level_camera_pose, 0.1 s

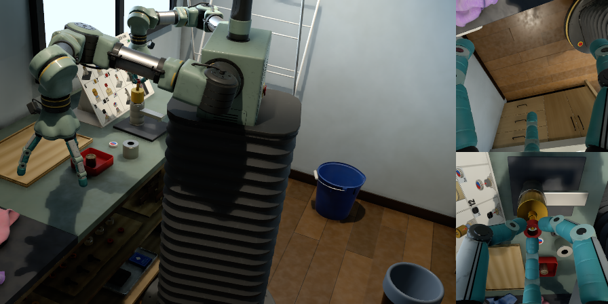R -267 780 1855, 0 100 0, 55 0 -83, 18, tips 0 -16 146, 16 9 146, -14 9 146. L -313 649 988, 0 100 0, 15 0 99, 142, tips 0 82 147, 71 -41 147, -71 -41 147. Base. Camera 1786, 6 50 87, 99 -11 0
R433695714500600500555500417018t500500500i500500500m500500500 L422662497500600500515500599142t500500500i500500500m500500500 B500500500

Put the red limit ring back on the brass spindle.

R433700714500600500555500417003t500509496i488494494m512492494
